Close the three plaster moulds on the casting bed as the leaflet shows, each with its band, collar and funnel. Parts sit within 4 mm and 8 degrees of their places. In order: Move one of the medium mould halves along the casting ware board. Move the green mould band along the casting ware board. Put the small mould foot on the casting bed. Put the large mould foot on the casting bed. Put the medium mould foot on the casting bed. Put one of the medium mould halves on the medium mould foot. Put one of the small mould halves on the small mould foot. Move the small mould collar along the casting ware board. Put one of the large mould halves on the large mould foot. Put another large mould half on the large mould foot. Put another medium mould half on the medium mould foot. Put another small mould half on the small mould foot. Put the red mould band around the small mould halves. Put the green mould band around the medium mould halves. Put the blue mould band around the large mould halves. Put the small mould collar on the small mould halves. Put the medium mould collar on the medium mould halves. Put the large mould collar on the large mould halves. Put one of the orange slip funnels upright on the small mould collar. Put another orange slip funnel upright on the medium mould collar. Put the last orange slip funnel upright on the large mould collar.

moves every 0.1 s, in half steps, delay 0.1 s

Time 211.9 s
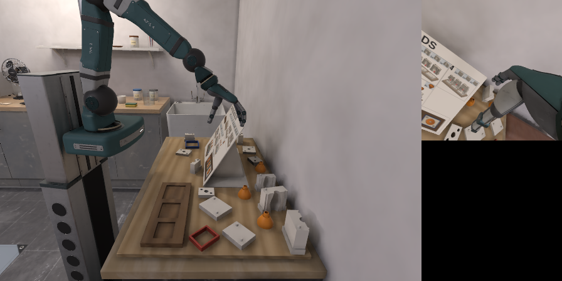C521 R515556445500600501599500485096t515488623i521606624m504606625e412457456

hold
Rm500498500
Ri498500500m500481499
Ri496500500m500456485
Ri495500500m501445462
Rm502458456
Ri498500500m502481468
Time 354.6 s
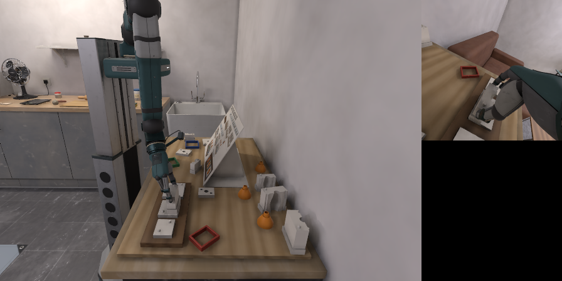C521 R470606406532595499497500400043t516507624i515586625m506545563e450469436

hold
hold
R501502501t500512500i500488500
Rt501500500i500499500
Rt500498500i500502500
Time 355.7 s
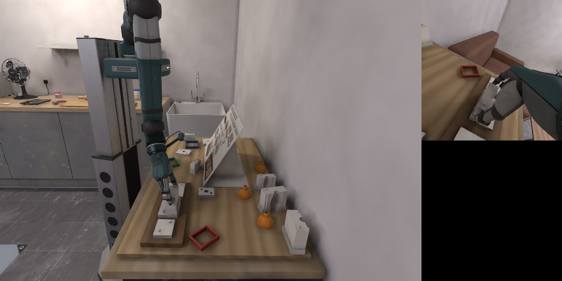C521 R470607406532595499497500400053t515500625i515594625m506543570e451470436

R500478500
R500464500
R500456503m500500501
R501458513500496503500
R507472527500492503500
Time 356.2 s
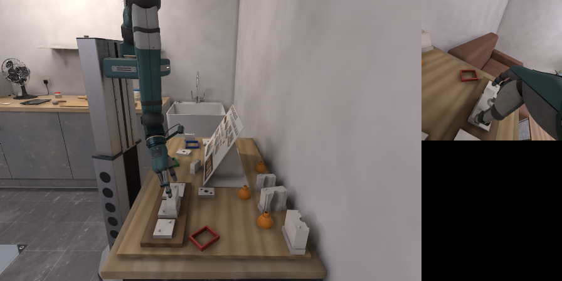C521 R470599407532595499497500400053t515500625i515593625m506544574e450464437

R510484545499488504500
R513492565498482507500
R517496584498476510500
R519502595498470510500
R522510601497468511500
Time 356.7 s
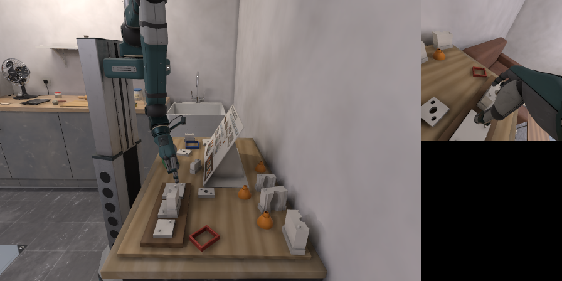C521 R473596423526597502513499401053t515500625i515593625m506544574e455459440

R524516602497466511500
R522518601498466510500
R522520598498466510500
R521518594497464508500
R521518591496464507500
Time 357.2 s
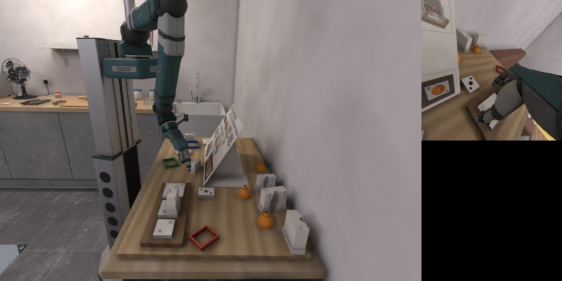C521 R477600448515599506543499410053t515500625i515593625m506544574e469464447

R520518587496464507500
R518516582496464507500
R516514577496466507500
R514512570497470506500
R512512558499474504500
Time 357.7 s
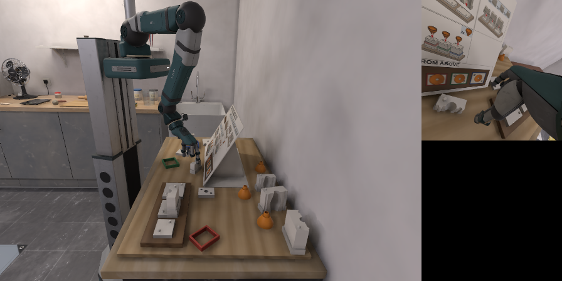C521 R481604469506600504570499428053t515500625i515593625m506544574e483472459

R510510548499478504500
R508510537497482503500
R507510527499486501500
R505510520499492501500
R503510511500494500500
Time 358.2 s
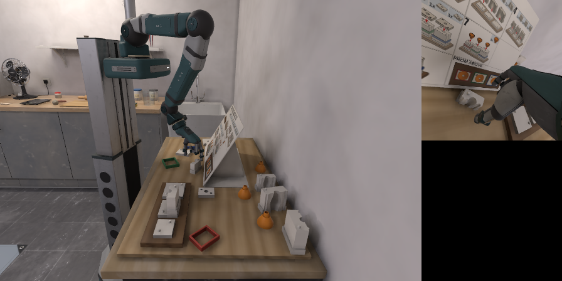C521 R483607479503600503581500441053t515500625i515593625m506544574e491476468

R503508506
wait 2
R500500500
hold
R500508500t500511500i500487500
R501524499
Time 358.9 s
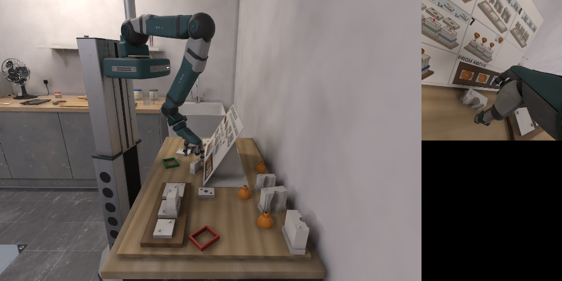C521 R484609480503600503582500443053t515500625i515593625m506544574e492478470

R500532500t500511500i500488500
R500530500t500510500i500489500
R500522500t500510500i500495500
R500514500t500509500i500495500
R499508501t500500499i500496500
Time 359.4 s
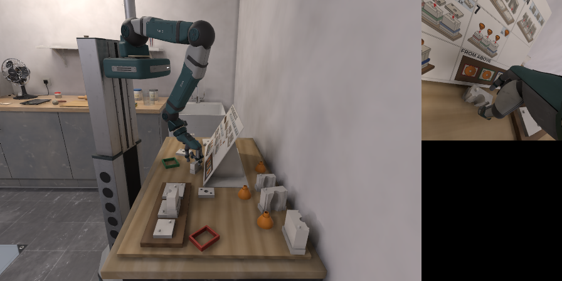C521 R484615480503600503582500443028t515516625i515575625m506544574e492484470

R500504500t500506499i501488499m500500498
Rt500502500i500497500m499500500
Rt501511498i501492498m500500498
Rt500499500i499505500m500500501
Rt500503500i500497500
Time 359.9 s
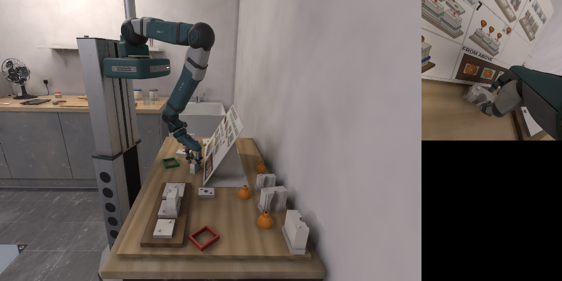C521 R484616480503600503582500443017t515523624i516568625m506543573e492486470

R500502500i499499501
Rt500503501m500500501
Rt500503500i500496500
Rt499504500i500495500
Rt499505500
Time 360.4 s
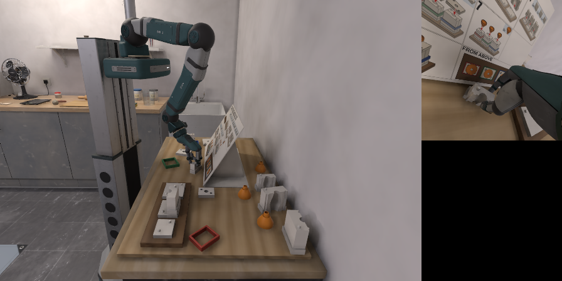C521 R484617480503600503582500443012t516527624i515565625m506543574e492486470

Rt500504500i499500500
Rt500502499i500497499
Rt501505498i501492498m500500498
R500502500t501509497i502488496m500500497
Ri502490497m500500497
R500500500499496501500m500500497
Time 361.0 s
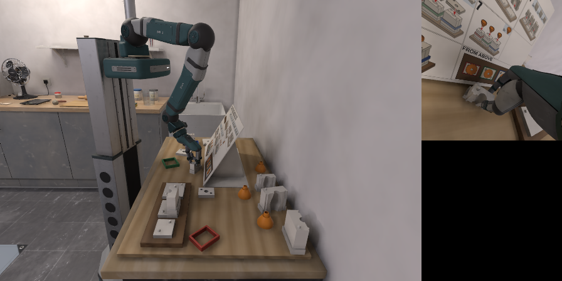C521 R484617480503600503582500443009t515529624i515562625m506543573e492486470

R500500500494490506500t501509498i501492498m500500497
R503500500490482507500t501508498m500500497
R504500501486476508500m500500497
R506502503483472508500i501493498m500500497
R506502503480468508500t500508498m500500497
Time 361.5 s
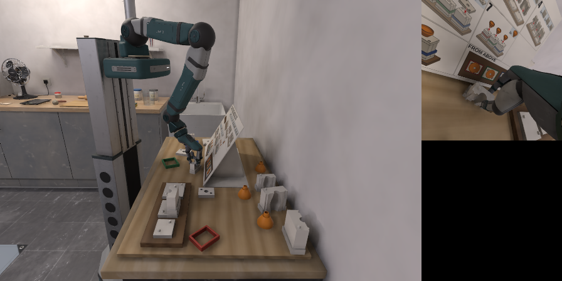C521 R484617480498600497588500453009t516529624i515562625m506544568e492485471

R506502503480468508500m500500497
R504502504480468508500m500500497
R504502504480468505500
R503502506479468504500
R503502506477470502500m500501499
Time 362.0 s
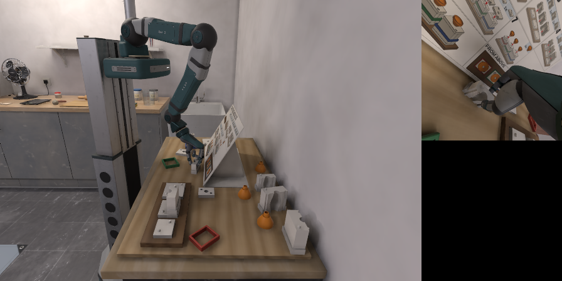C521 R485617480495597478598500480009t516529624i515562625m507544564e494486475

R501502504476470501500
R501502504476470501500
R503502506476472498500t499507499
R501502504477476497500
R500502503480480497500
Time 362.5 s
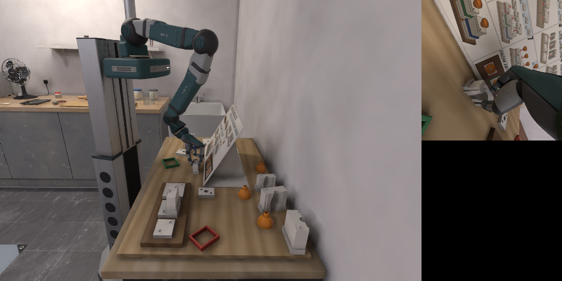C521 R486617481503590457600500507009t516529624i515562625m507545563e495491478

R500502503484484498500
R500502503487488498500
R500502503490490498500
R499502501493494498500
R499502501496496499500
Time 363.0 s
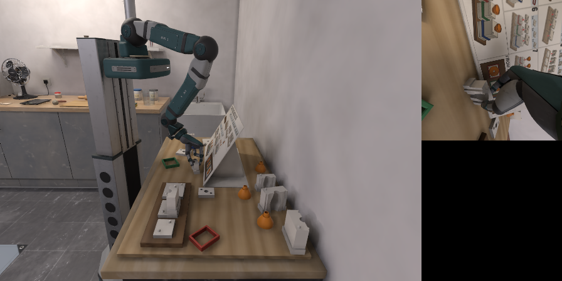C521 R486617481511583446598500521009t515529624i515562625m507545563e496496481

hold
R500500500
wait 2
Rt500504499i501496499
Rt500501500i500500501
Rt500498500i500502500
Rt500496500i500504500
Rt500494500i500506499m500500502
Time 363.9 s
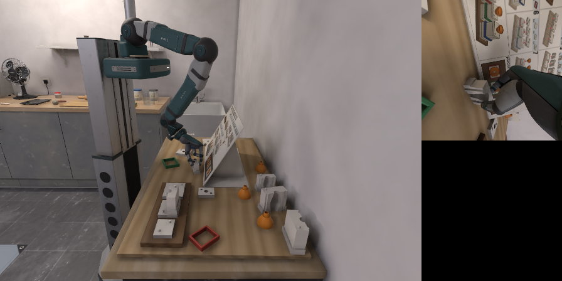C521 R486617481513582444597500522012t515528624i515564626m507545563e496497481

Rt500496500m500497504
Rt500498500m500498508
Rm500499507
R500492500m500501506
R500478500m500501504
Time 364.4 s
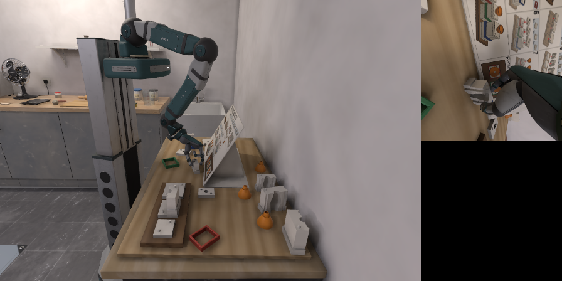C521 R486617481513582444597500523018t515523624i515570625m507543571e496497481

R500466500
R500460500501502499500
R501466499507508496500
R500482497511512495500
R499492499514518492500
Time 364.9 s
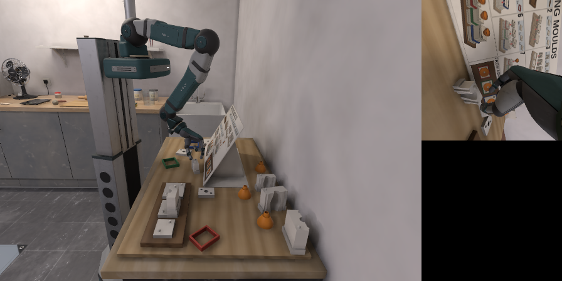C521 R486609481512584447598498519018t515523624i515570625m507543574e497490480

R499494499519522488500
R500496500521524488500
R499496499523526486500
R500496497523528486500
R499496499524526485500
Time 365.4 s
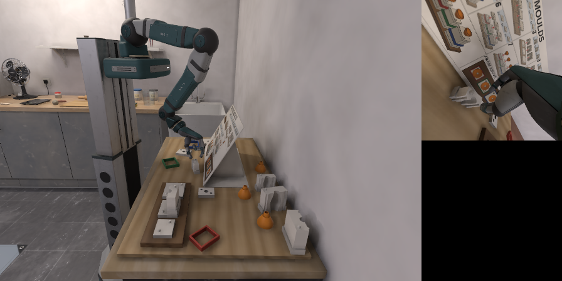C521 R486608481512591460599485496018t515523624i515570625m507543574e496489478

R499496499524526485500
R499496499523526486500
R499496499521526485500
R496496499523526483500
R496496499523526483500
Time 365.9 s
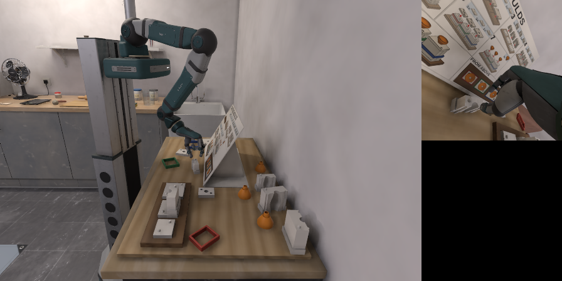C521 R486607482517596477592476469018t515523624i515570625m507543574e494490475

R496496499524526485500
R499496499524526485500
R497498497523526483500
R496498499523524483500
R496498499523524483500
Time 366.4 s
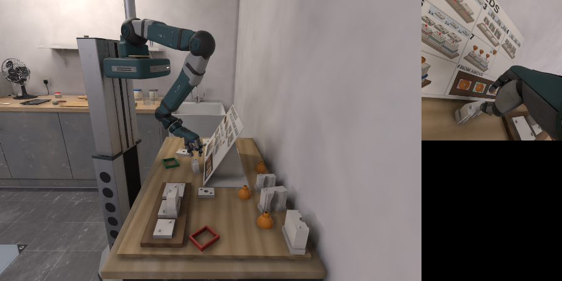C521 R486606482528596492577473443018t515523624i515570625m507543574e492492473

R496498499523524483500
R496500499523524483500
R497500500524524482500
R497502500524524482500
R494502500524524482500
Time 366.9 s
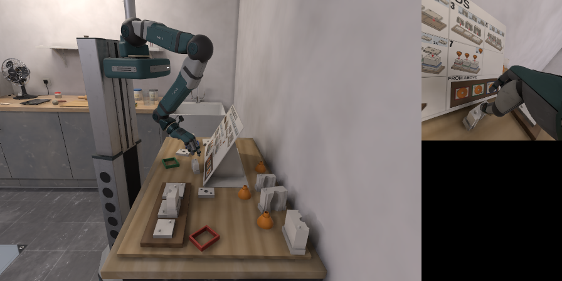C521 R485605482542591505558477422018t515523624i515570625m507543574e491495471

R494502500523524481500
R494504500523524481500
R494506500524522482500
R497504500523522483500
R497504500520520483500
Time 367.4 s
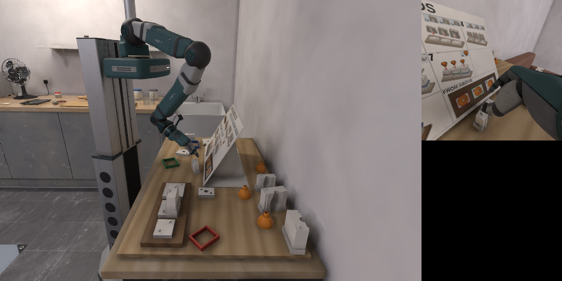C521 R485606483559580513537488408018t515523624i515570625m507543574e489501470

R497506500519518485500
R496506501516514488500
R497506500513510490500
R497512500510508493500
R497516500
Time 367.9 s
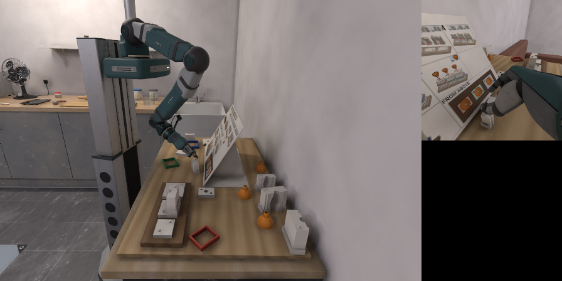C521 R485607483569570516523499403018t515523624i515570625m507543574e487505470

R500514500501502499500
R501510499
hold
R500500500500500500500
hold
R500500500
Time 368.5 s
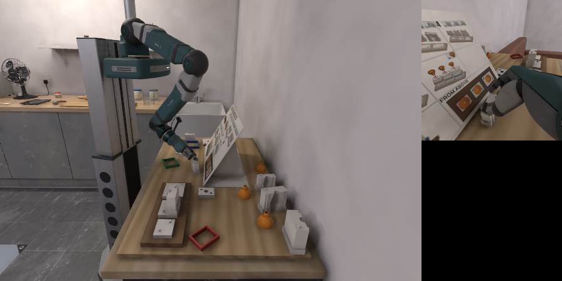C521 R485610483571569516522500402018t515523624i515570625m507543574e486508471

R499508501t500488500i500513500
R497522500t500481500i500520500
R497528500
R499528499500500503500i500509500
R500524500
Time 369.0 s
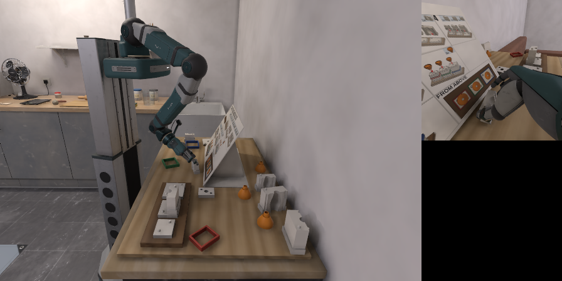C521 R484614483571569516522500402044t515506625i515588625m507543574e485511471

R500516500500500500500
R500510500
hold
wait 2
R499502501t500505500i500495500
hold
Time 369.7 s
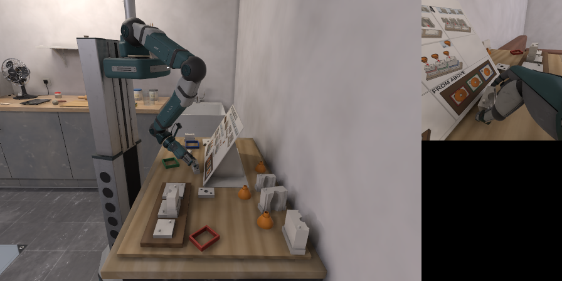C521 R484617483570569516522500402047t515504624i515590625m507543574e484514472

Ri500495500
Rt500504500i500495500
Rt500504500i500495500
Rt500504500i500495500
Rt500504500i500501500
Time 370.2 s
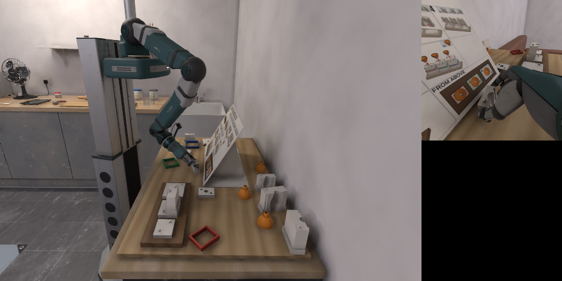C521 R484618483570569516522500402037t515510624i515582625m507543574e484514472

Rt500501500i500497500
Rt501505500i501493500m500500498
Rt501509499i501488499m500500497
Ri501490499m500500497
R501500499498496507500t500508499i500492499m500500497
R503500500497492514500t500507500i500493500m500500497
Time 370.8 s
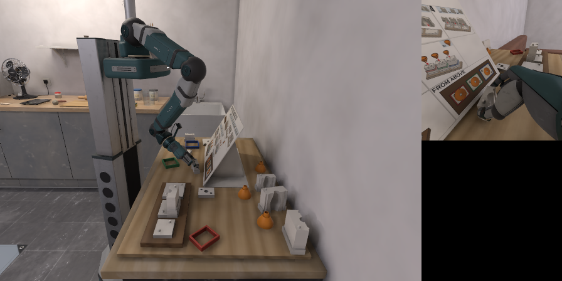C521 R484618483570570516522500403035t515512624i515580625m507543571e484514472

R503498500494488520500t500506500i500494500m500500497
R503498500494486523500i500495500m500500497
R504498499492482524500t500505500m500500497
R506498500491480525500m500501498
R506498500490478527500m500501500
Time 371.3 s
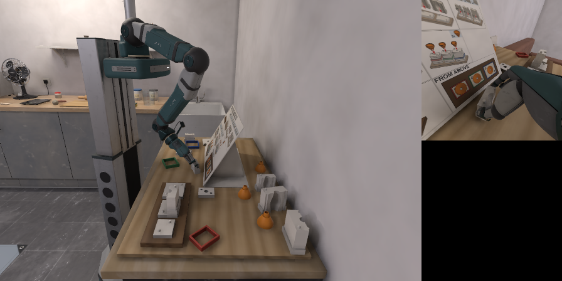C521 R484618483553583519534499406035t516511624i515580626m507544566e487506471

R506498500490476524500t499505500i501496500
R506498500490478521500m500500501
R504498501491478520500t499504500
R504500501491480517500
R504500501493484513500m500500501
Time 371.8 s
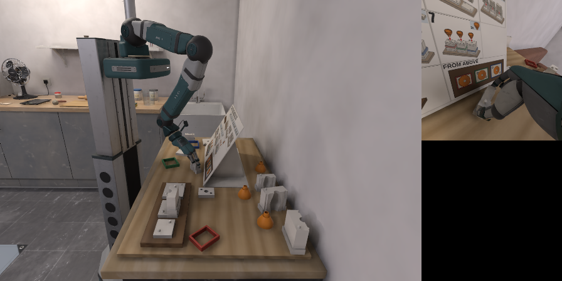C521 R485618483531593519552500415036t516511625i515581626m507544567e490496470

R503500500494488508500
R503500500496490507500
R501500501497492506500
R501500501497494503500
hold
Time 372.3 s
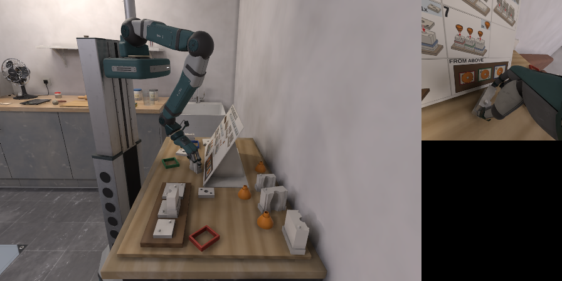C521 R485618483523596518561500420036t515511625i515580626m507544568e491492471

hold
Rt499506499i500494499
Rt500513498i501487498
Rt501521497i502480497m500500499
Rt501522497i502479496m500500497
Rt502523497i502478496
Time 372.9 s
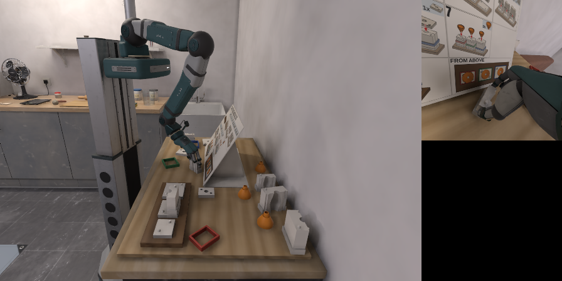C521 R485618483523596517561500421035t515512624i516580625m507544568e491492471

R500496500m500500497
R500484500m500501498
R500470497
R499460493500502500500
R497456486501506501500
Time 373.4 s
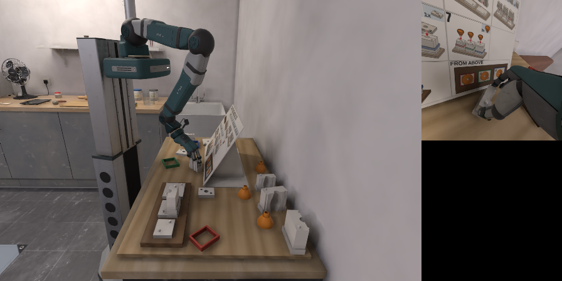C521 R485614483523596517561500421035t515512624i516579625m507545563e491489471

R495462466500512500500
R491468445500518500500
R487470423500524500500
R486466408500528500500
R485464401499528501500
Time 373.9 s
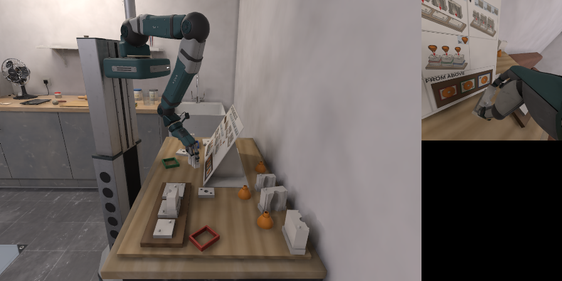C521 R483605472525596514550500413035t515512624i516579625m507545563e485478461

R482462398499528501500
R481462396499526501500
R481462396499524501500
R482462398500522503500
R484462396500520503500
